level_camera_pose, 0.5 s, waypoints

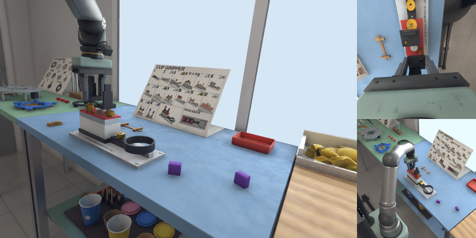R -270 107 627, 0 100 -1, -59 -1 -81, 44. Base. Camera 246, 2 25 97, 100 -8 0
R432527407500600499441499419044 B500500500

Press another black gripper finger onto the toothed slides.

R432529407500600499441499419034
